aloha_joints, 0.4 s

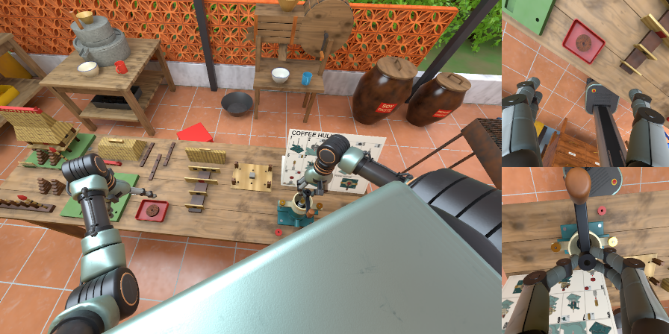R joints -23 49 118 51 -88 -36, 305 -364 1003, -7 11 -99, 55 83 6, 14, tips 0 -16 144, 12 14 146, -12 17 146. L joints 24 0 79 0 -103 90, 545 236 1011, 0 0 -100, 0 -100 0, 126, tips 0 75 145, 12 -74 147, -12 -74 147. Torso joints 933. Base. Head -26 57. Camera 116 -32 1680, 48 -23 -84, -44 -90 0
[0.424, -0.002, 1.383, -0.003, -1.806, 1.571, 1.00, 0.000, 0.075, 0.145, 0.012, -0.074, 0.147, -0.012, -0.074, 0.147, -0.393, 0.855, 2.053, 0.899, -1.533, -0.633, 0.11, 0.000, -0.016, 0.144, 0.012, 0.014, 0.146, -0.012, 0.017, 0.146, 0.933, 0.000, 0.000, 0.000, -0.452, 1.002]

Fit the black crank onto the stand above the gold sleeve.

[0.424, -0.002, 1.382, -0.002, -1.806, 1.571, 1.00, 0.000, 0.075, 0.145, 0.012, -0.074, 0.147, -0.012, -0.074, 0.147, -0.392, 0.827, 2.067, 0.846, -1.559, -0.609, 0.00, 0.000, 0.012, 0.129, 0.012, -0.007, 0.135, -0.012, -0.008, 0.135, 0.933, 0.000, 0.000, 0.000, -0.451, 1.002]
